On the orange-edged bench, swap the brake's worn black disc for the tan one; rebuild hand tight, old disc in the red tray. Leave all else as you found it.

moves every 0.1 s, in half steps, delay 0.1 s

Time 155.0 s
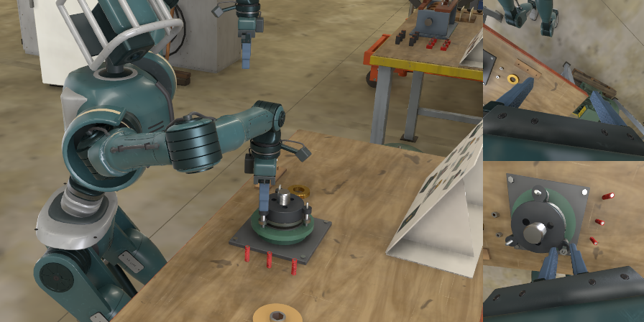C526 R515681564502600501491501400024e481612499 L505634686499600501503499600110e442594726

hold
R499500498500496500476
R499500498500490500500
R498500501500480500500
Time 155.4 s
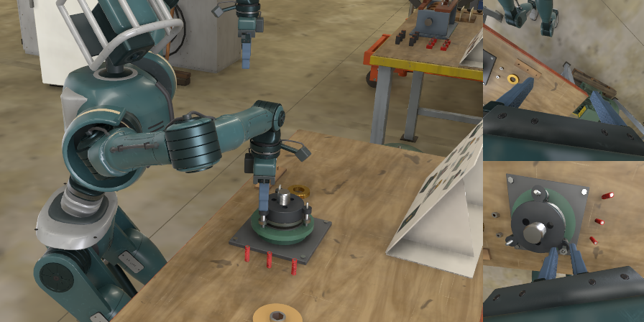C526 R515681564502600501495501400015e480613499 L505634686499600501503499600110e442594726

R498502501500464500500
R498502501500430500500
R500500503500400500500
R500500503500386500500e504512499
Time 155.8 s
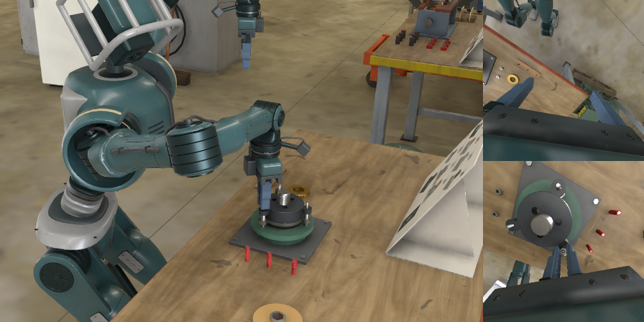C526 R515681564502600502533501406013e481614498 L505634686499600501503499600110e442594726

R500502503500380500500
R500502503500380500500
R500502503501382502500e505514496
R500500503501382502500
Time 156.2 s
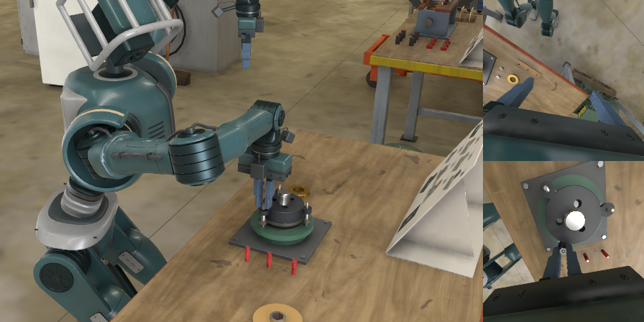C526 R515681565499600502597501477012e482618497 L505634686499600501503499600110e442594726

R497500503500380500500
R497500503500380500500
R497500503501382502500e502510499
R497498503501382502500
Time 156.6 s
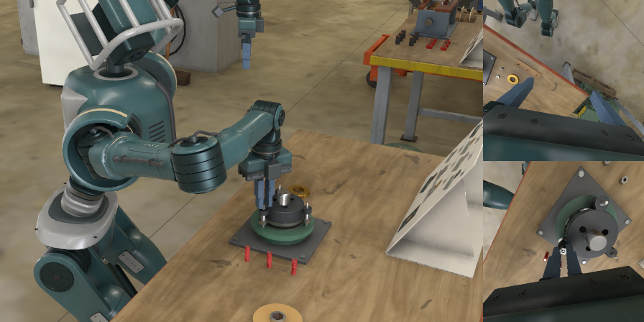C526 R515681565498600501585501553012e483621497 L505634686499600501503499600110e442594726

R497498503501380502500
R496498501501380502500e502514496
R496498501500382500500
R496498501498382501500e503506500
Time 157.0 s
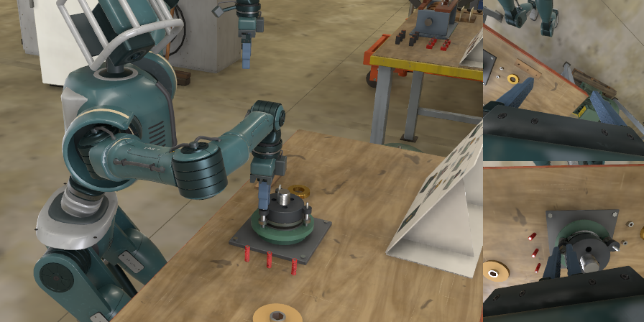C526 R515681565499600499500501600012e483624496 L505634686499600501503499600110e442594726

R497498503498380501500
R497498500498380501500
R497498500501390502500
R497494500501432502500e499500498
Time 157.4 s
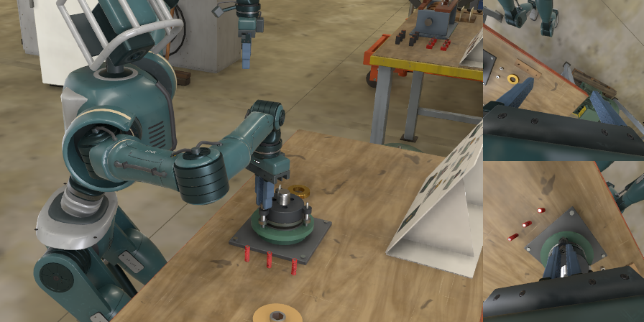C526 R514681565500600498423501564012e484627496 L505634686499600501503499600110e442594726

R497490500500476500500
hold
hold
hold
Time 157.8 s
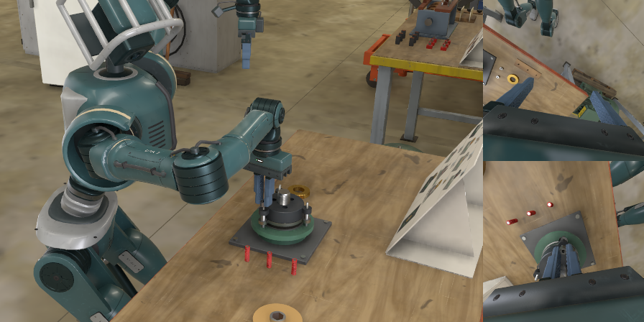C526 R514680565500600498417501556012e484626496 L505634686499600501503499600110e442594726

R500482503498502501500
R507468508498506501500
R527468524500512500500
R551480546500516500500
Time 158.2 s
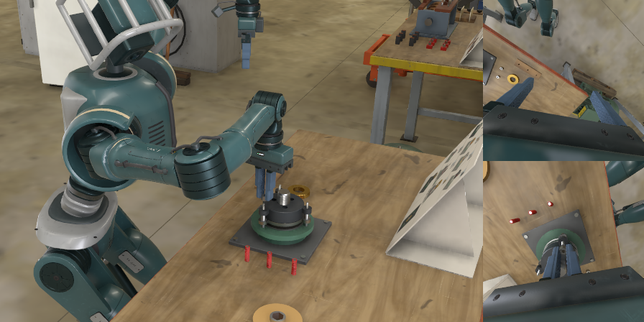C526 R517675567500600497420501560012e486624499 L505634686499600501503499600110e442594726

R573490561500518500500
R583500570502518499500
R585514575502516499500
R583528576500514497500e548508594
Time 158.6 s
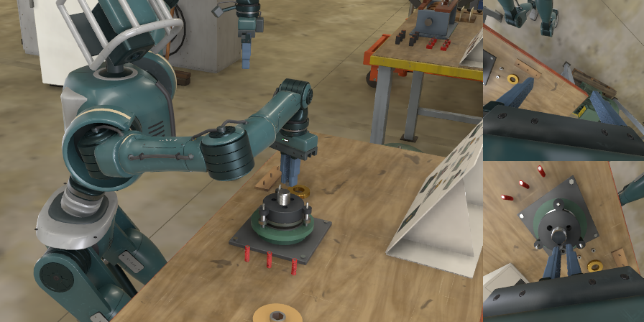C526 R532674580499600498427501568012e495623512 L505634686499600501503499600110e442594726

R582544569500514497500e541516592
R578558559500514497500e534530584
R562572549502514499500e527538573
R540580539502512499500
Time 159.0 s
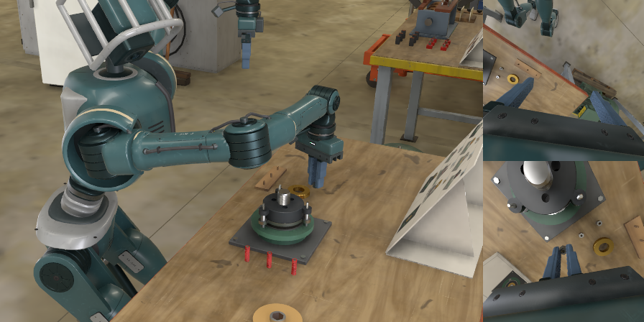C526 R550686596498600498436500577012e505629536 L505634686499600501503499600110e442594726

R524574524500510497500
R512562514500508497500
R505548503
R502534499500502500500
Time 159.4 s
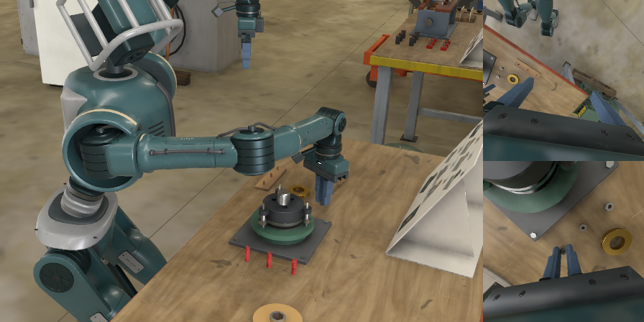C526 R553700599499600498440501580012e507636541 L505634686499600501503499600110e442594726

R500526500500502500500
R500520500
hold
hold
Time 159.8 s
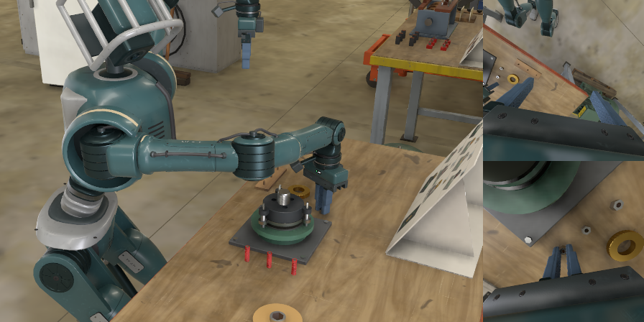C526 R553704599499600498441501581012e507638541 L505634686499600501503499600110e442594726

R500502500
hold
R500502500500500500533
hold
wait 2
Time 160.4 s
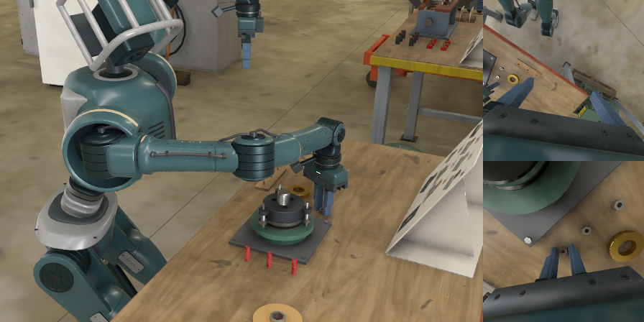C526 R553704599499600498441501581026e507638541 L505634686499600501503499600110e442594726

hold
hold
R500496500
R498476501500504500500
